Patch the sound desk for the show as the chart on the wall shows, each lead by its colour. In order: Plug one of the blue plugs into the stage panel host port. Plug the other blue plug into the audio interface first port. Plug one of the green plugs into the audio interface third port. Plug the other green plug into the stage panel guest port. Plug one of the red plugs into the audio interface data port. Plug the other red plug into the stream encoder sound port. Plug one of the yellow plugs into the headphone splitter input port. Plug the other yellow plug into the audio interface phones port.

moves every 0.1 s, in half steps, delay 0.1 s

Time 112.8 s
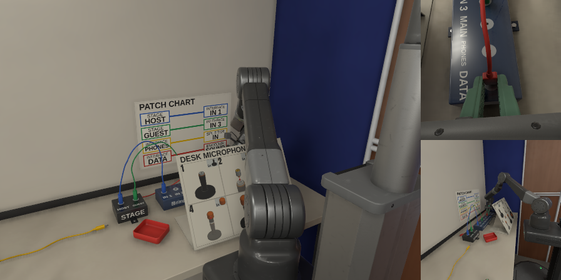C519 R509639531440574468452499588016e532532482

R499508497
hold
hold
R499510497
R499512497
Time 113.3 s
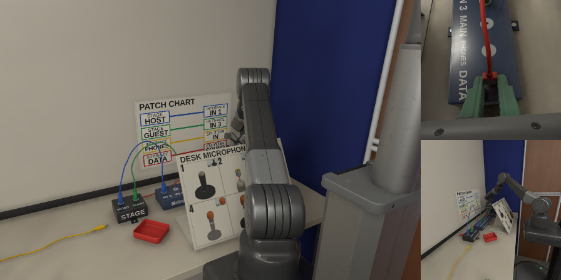C519 R509640531440573468452499588016e532533482

R499512496
R499510496
R499512496
R499514496
R497516495
hold
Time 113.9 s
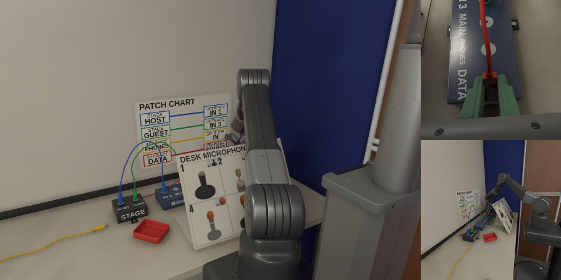C519 R509641531439573468452498588016e532533483

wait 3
R497510497
R497506497
R497500497
R497496495
hold
hold
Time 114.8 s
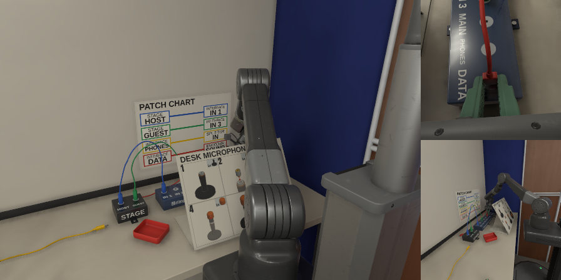C519 R509641531441574468452499588016e531532482

R499494497
R497492497
hold
hold
R497496497
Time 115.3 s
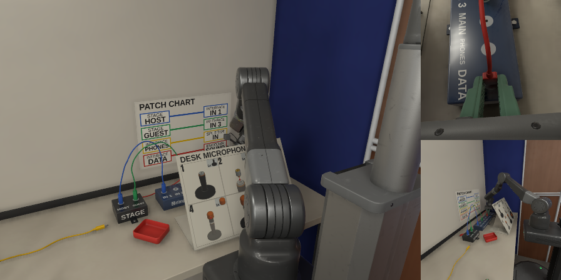C519 R509641531441575469452499588016e531532482

R497502497
R499506497
R499510497
hold
hold
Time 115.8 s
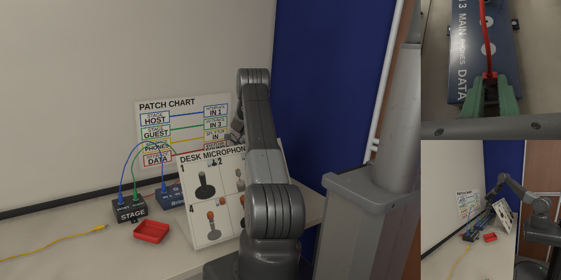C519 R509641531440573468452499588016e532533482

R497506495
R497500495501500498520
hold
hold
hold
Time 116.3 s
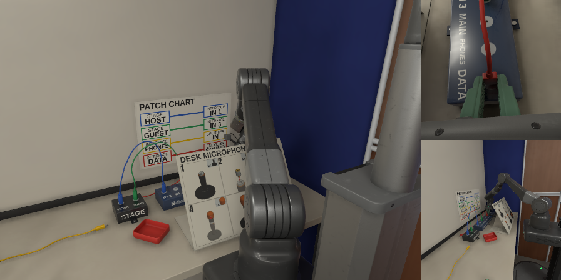C519 R509641531440574468452499588019e532533482

R499500497
hold
hold
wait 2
R501494498
R504488499
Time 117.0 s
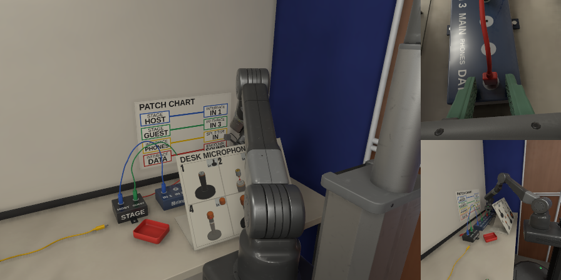C519 R509641531441574468452499588036e531533482

R510482501
R511476504
R515470507
R518468508
R519470506
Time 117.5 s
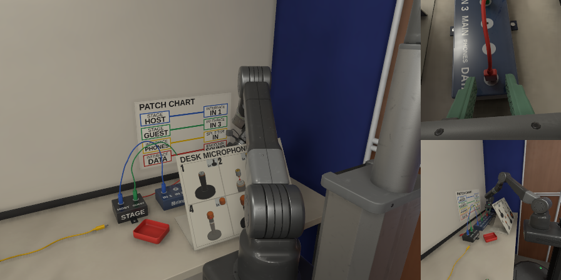C519 R512635532441574468452499588036e534530481

R515474505
R509482503
R506488502
hold
hold
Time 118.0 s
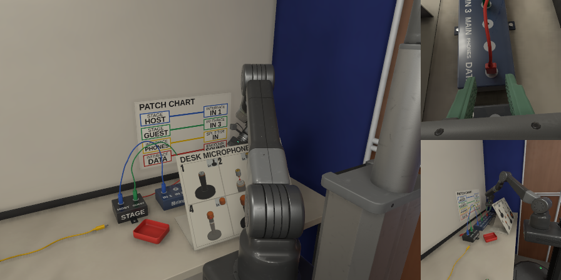C519 R515630534441574468452499588036e535529480

R499498497
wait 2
R499494497499504497500
R498488499495508496500
R496480501489512494500
R492474504485516493500
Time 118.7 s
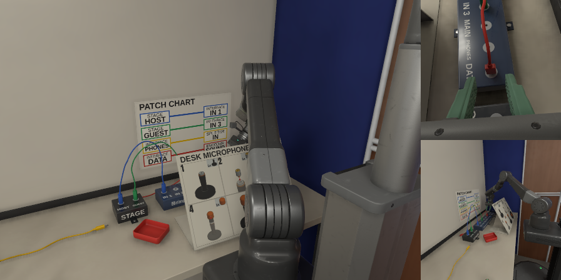C519 R515628535441574468457504590036e535528479

R492468504482522490500
R495464503481526487500
R495460503481526487500
R494460504479526489500
R492462504479528489500
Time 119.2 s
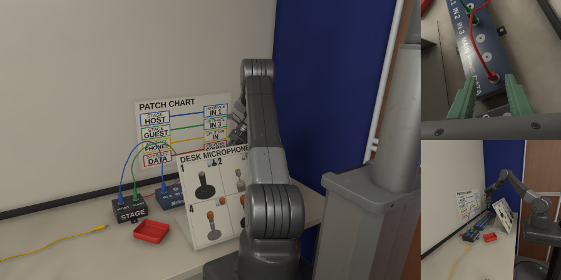C519 R513618536442575468480525595036e534525477

R489464501479528489500
R482464498479526489500
R476466496479526489500
R470466494479526489500
R465466492480528489500
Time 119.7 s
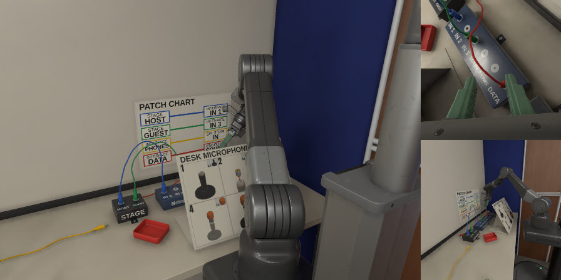C519 R508609536442575468508544589036e531521473

R463468492480528489500
R463470490479526489500
R463470492479526489500
R462470494479528489500
R461468491479528489500
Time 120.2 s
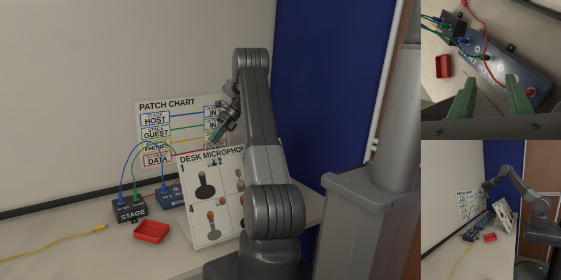C519 R498601535442575468535558573036e526516469

R461468491480526489500
R463470492480526489500
R462470494479528489500
R461470491479528489500
R459472490479526489500
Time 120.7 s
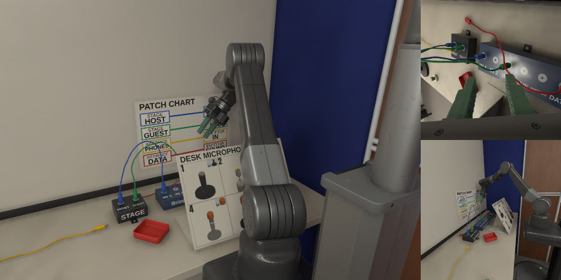C519 R487593533442575468558565549036e522513465

R456478487480526491500
R454482487480528491500
R449486481478528490500
R446490480478528490500
R444494479480528491500
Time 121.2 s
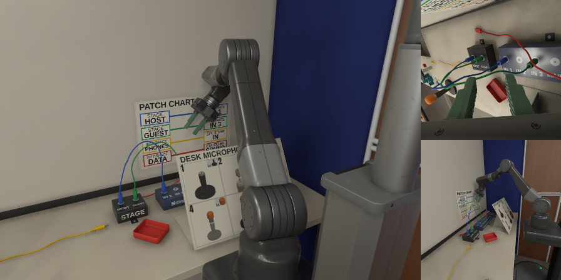C519 R474588530441574468573566518036e517510462

R445494481480528491500
R444494479480528491500
R444496479480528491500
R444494477480528491500
R446494480480528491500
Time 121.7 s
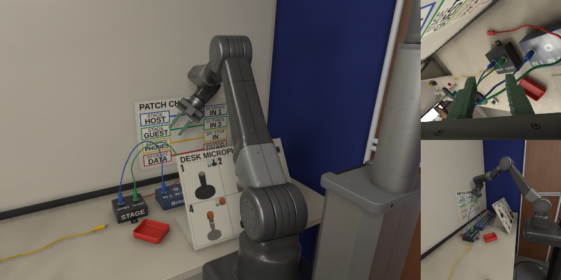C519 R458587525439574470579559485036e511508457

R446494480478528490500
R446496478478528490500
R446496478480528491500
R446498478480528491500
R446504478479528493500
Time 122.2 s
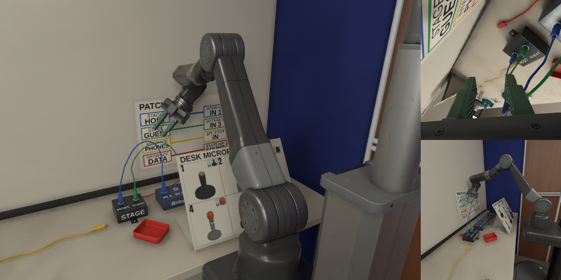C519 R443587520438573471576545453036e505507454

R447514476479526493500
R449524476478526490500
R449530476478528490500
R449534475477528492500
R450534473477526492500
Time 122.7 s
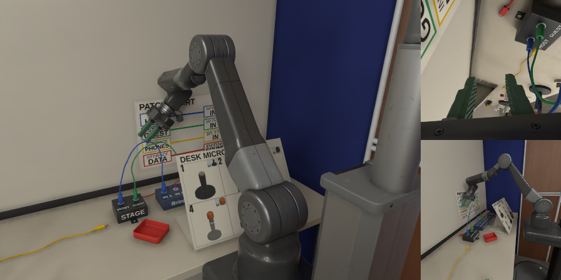C519 R429594514437572472563527427036e498509452

R449536475478526490500
R449536475480528491500
R451538475479526493500
R456540479481524494500
R465546484485518495500
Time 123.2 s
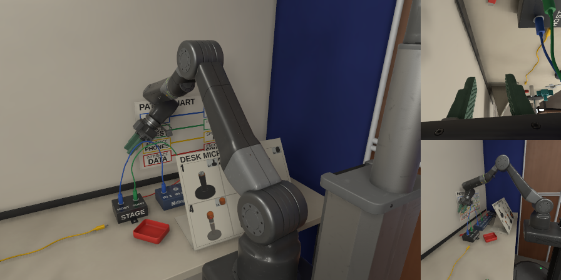C519 R415605508436572473544506411036e490513452

R473550487490512499500
R482556492494508500500
R491560497497504501500
R494558498
R494556498499500502500
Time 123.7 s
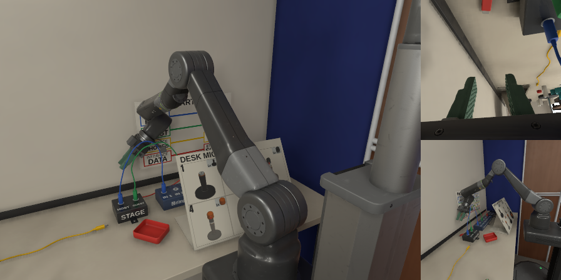C519 R410620506435571473539500408036e484520457

R495552496499500502500
R495546496
R497532495499500502500
R499518497
R503508499
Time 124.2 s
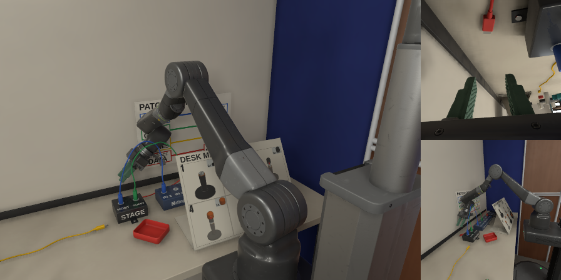C519 R409631506434570472539500408036e481527461

hold
hold
R501498498
hold
hold
R503498499
hold
hold
R502498501
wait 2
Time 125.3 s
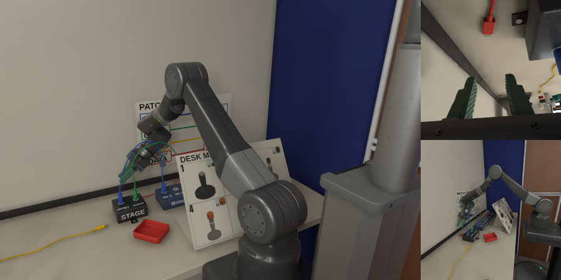C519 R409632506434570472539500408036e481527461

R503504499
R503512499500504500503
R503524499500508500500
R501534498502508501500
R501540498502510501497
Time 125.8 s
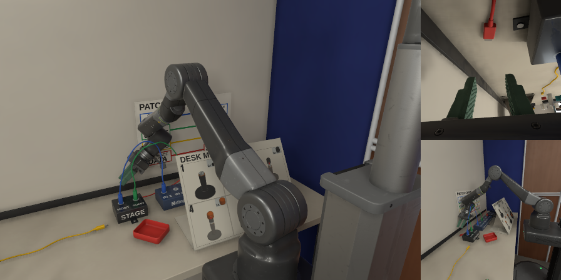C519 R409636506433570475535500406039e480529462

R501542496500512500500
R503540497500510500500
R501536498500506500500
R503532499500504500500
R503526499
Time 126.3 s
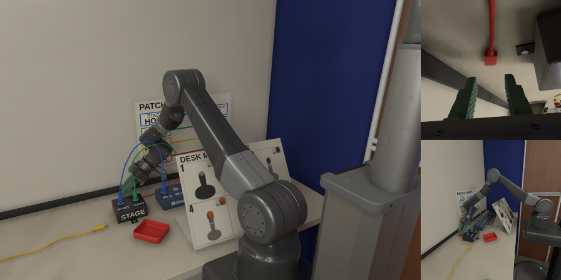C519 R409647506431570480528500404034e478534464

R503520499
R501516498
R501510498
R501506498
hold
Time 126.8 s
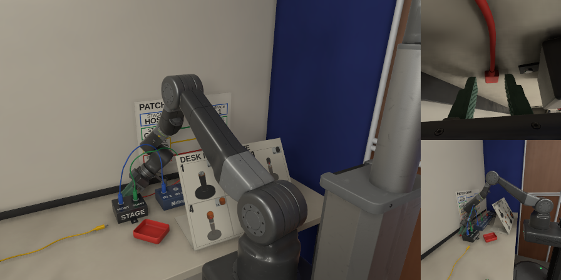C519 R409652506431570481527500404034e477536466

hold
hold
R503500499500500500488
hold
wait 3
R501498498
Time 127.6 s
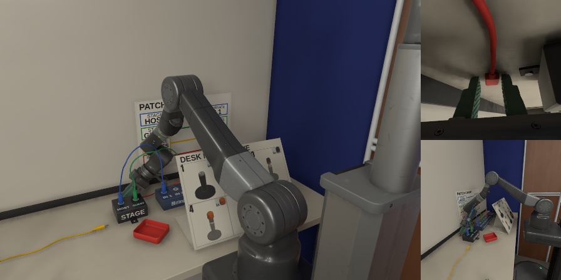C519 R409652506431570481527500404022e477537466

R501498498500500500478
hold
hold
hold
hold
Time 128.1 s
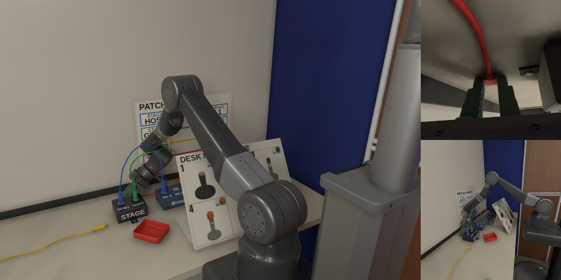C519 R409652506431570481527500404016e477537466

hold
hold
R503492499
R503484499501498498500
R503472499501498496500
R503462499502498494500
